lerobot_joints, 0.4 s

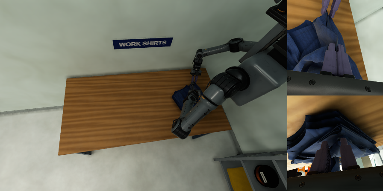R joints 53 21 -103 59 -65 19 -19, 314 -127 109, -54 31 -78, -56 -83 6, 24. L joints -17 42 -53 118 -10 -22 -138, 200 3 214, 29 -72 -63, -64 -63 44, 5. Torso joints 692. Base. Camera -27 792 1271, 35 -28 -89, -50 -86 8
{"right_j1.pos": 52.7, "right_j2.pos": 20.9, "right_j3.pos": -103.0, "right_j4.pos": 58.7, "right_j5.pos": -65.1, "right_j6.pos": 19.0, "right_j7.pos": -19.1, "right_grip.pos": 25, "left_j1.pos": -16.8, "left_j2.pos": 41.6, "left_j3.pos": -52.8, "left_j4.pos": 118.3, "left_j5.pos": -10.4, "left_j6.pos": -22.4, "left_j7.pos": -138.2, "left_grip.pos": 5, "t1.pos": 691.6, "forward.pos": 0.0, "left.pos": 0.0, "turn_left.pos": 0.0}

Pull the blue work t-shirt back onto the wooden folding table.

{"right_j1.pos": 53.2, "right_j2.pos": 24.9, "right_j3.pos": -101.3, "right_j4.pos": 63.5, "right_j5.pos": -63.5, "right_j6.pos": 18.3, "right_j7.pos": -20.2, "right_grip.pos": 28, "left_j1.pos": -16.8, "left_j2.pos": 41.6, "left_j3.pos": -52.8, "left_j4.pos": 118.3, "left_j5.pos": -10.4, "left_j6.pos": -22.4, "left_j7.pos": -138.2, "left_grip.pos": 6, "t1.pos": 691.6, "forward.pos": 0.1, "left.pos": 0.0, "turn_left.pos": 0.0}
